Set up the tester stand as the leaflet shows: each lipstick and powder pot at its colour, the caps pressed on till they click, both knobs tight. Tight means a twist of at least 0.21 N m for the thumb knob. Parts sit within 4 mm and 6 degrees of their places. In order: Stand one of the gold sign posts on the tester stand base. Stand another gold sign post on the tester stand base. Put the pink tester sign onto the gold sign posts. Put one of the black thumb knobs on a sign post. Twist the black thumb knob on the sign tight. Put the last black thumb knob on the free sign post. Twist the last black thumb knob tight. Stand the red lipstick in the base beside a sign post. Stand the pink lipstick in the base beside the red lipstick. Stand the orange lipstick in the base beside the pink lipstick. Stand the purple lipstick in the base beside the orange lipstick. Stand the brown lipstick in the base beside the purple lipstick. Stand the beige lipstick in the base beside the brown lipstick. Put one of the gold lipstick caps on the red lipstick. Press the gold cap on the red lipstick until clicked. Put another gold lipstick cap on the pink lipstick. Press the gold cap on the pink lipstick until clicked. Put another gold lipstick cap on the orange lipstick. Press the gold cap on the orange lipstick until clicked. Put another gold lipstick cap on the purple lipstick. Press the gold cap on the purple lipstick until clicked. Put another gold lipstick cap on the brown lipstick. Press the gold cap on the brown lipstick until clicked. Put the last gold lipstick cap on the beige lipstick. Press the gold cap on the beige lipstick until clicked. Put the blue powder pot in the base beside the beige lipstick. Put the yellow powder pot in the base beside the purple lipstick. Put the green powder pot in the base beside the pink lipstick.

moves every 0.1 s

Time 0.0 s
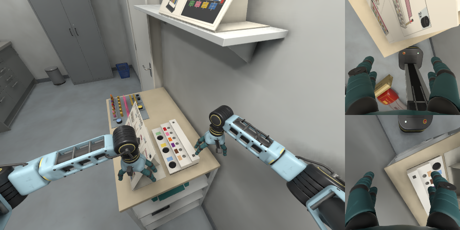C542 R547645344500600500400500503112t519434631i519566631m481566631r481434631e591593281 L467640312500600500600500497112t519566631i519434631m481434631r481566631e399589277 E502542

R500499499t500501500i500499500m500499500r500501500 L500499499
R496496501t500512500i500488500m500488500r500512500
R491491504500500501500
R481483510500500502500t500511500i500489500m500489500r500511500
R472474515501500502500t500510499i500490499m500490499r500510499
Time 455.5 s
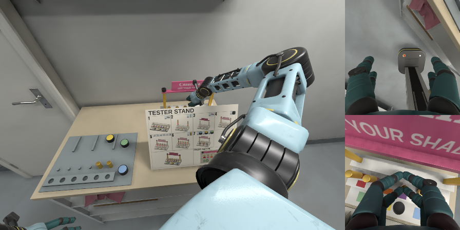C545 R531636413480584550594501535000t519495631i519507631m481508629r481495630e576545333 L414640253500600500563500577112t519566631i519434631m481434631r481566631e400588179 E450545

R501494499r500506498
R500482499501500500500t500499499i500498498m500500499r500500499
R499472497501499501500t500489500i500509500m500509501r500489501
R497466492502498502500t500482500i500516500m500515501r500482501
R493462480503495504500t500483501i500516501m500515502r500483502
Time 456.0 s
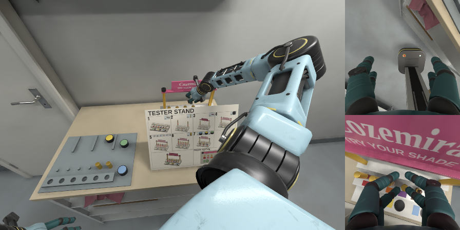C545 R531628411479583551593502536016t519483631i519516631m481517630r481484631e576539330 L414639253500600500563500577112t519566631i519434631m481434631r481566631e400588177 E450545

R489458470505491507500
R485454461507488509500t500496500i500506500r500494500
R483452456508485511500
R481452452508484511500
R480452450508483512500
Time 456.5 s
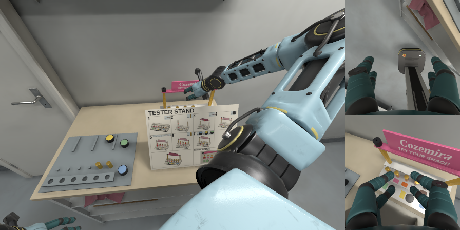C545 R524609396459574554585508553032t519476631i519524631m481524631r481476631e580523317 L414640253500600500563500577112t519566631i519434631m481434631r481566631e400588178 E450545

R477453449508482512500
R474455448508481511500
R470459448508479510500
R466463449507478509500
R462469451506476508500
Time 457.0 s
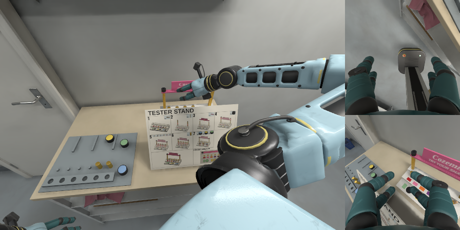C545 R513592375436561547566512574032t519476631i519524631m481524631r481476631e596531298 L414640253500600500563500577112t519566631i519434631m481434631r481566631e400588178 E450545

R459474453506475506500
R457480456506475504500
R455486459506475502500
R454493462505475501500
R452498465505474499500
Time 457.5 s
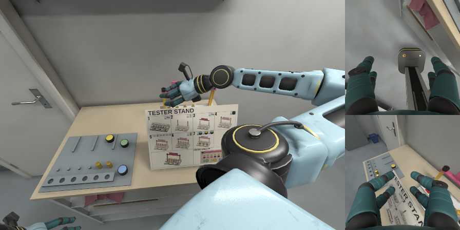C545 R495585358421555527537507593032t519476631i519524631m481524631r481476631e600542298 L414640253500600500563500577112t519566631i519434631m481434631r481566631e400588178 E450545

R452502467504475498500
R451506468504475496500
R450510469504476495500
R449514470504476494500
R449517471504476493500
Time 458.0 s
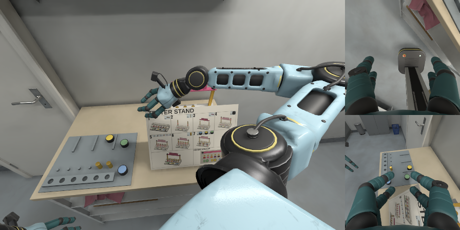C545 R474589345420560502503500600032t519476631i519524631m481524631r481476631e591547316 L414640253500600500563500577112t519566631i519434631m481434631r481566631e400588178 E450545

R448520473503477492500
R448524474503477491500
R448527475504478490500
R448531476504479490500
R448533477504479489500
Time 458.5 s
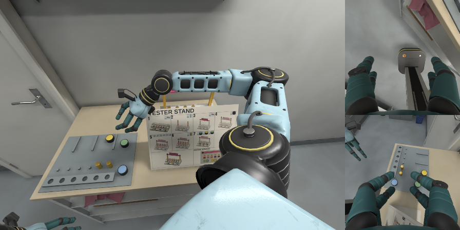C545 R453600335432571480470498595032t519476631i519524631m481524631r481476631e570559337 L414640253500600500563500577112t519566631i519434631m481434631r481566631e400588178 E450545

R448537479504479489500e426533526
R449541481504479489500e424529518
R450546484505480490500e423525510
R451550487505480491500e425525502
R453553490505481493500e428524495
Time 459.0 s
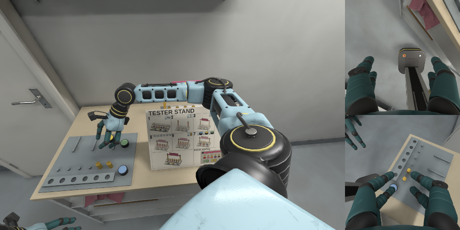C545 R432619328451581466443500582032t519476631i519524631m481524631r481476631e539572344 L414640253500600500563500577112t519566631i519434631m481434631r481566631e401588178 E450545

R456555493504482494500e431524488
R460556497504484496500e436522483
R464555500504485497500
R472546502503489499500
R481536502503492500500
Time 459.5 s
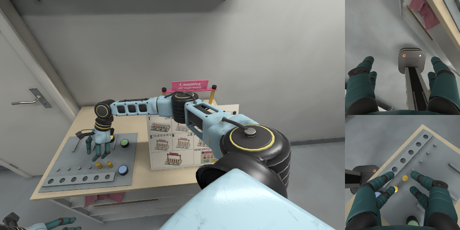C545 R418639327464584460427501568032t519476631i519524631m481524631r481476631e513580338 L414640253500600500563500577112t519566631i519434631m481434631r481566631e401588177 E450545

R490523502
R496512502502498500500
hold
hold
R501500501
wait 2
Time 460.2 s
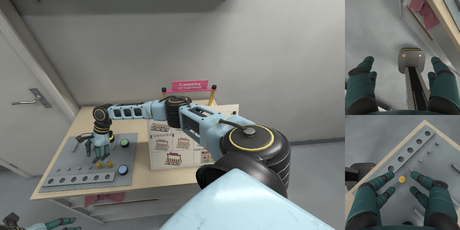C545 R415645327466585460424500565032t519476631i519524631m481524631r481476631e508583334 L414640253500600500563500577112t519566631i519434631m481434631r481566631e401588177 E450545

hold
hold
hold
R502499500
hold
R502500500
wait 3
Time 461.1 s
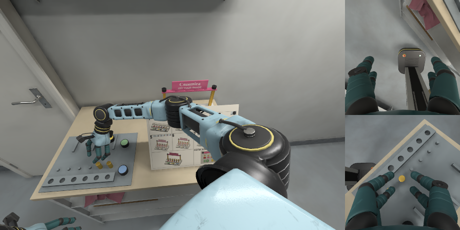C545 R415645328466585460424500565032t519476631i519524631m481524631r481476631e508583335 L414640253500600500563500577112t519566631i519434631m481434631r481566631e401588177 E450545

R497510493
R494520488
R492525485
R492523487
R493517490500500501500
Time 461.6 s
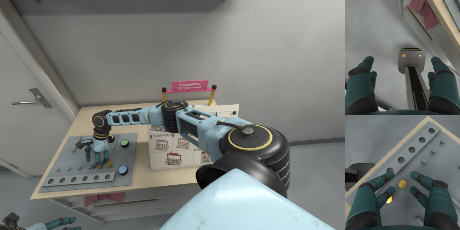C545 R413652324466585460424500565032t519476631i519524631m481524631r481476631e505586331 L414640253500600500563500577112t519566631i519434631m481434631r481566631e401588178 E450545

R495513493
R498508495
R500504497
hold
hold
